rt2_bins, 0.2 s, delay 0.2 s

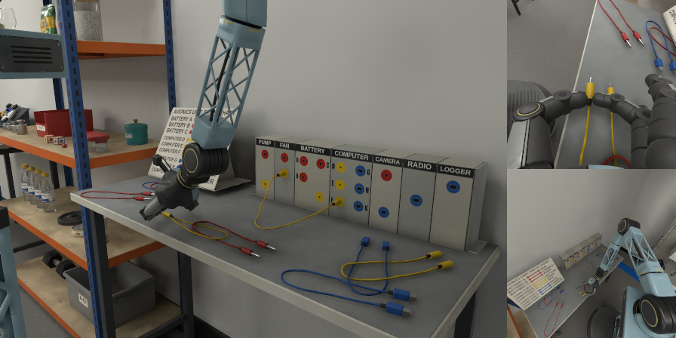R 433 -133 41, 33 70 -63, 94 -29 17, 6, tips 0 -18 158, 30 95 176, 0 11 161, -30 94 176. Base. Camera -469 -713 412, 92 31 -24, 32 -95 -1

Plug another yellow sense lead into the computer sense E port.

0 129 124 159 128 128 125 255 128 129 128 128 128 128 128 128 128 128 128 128 128 128 128
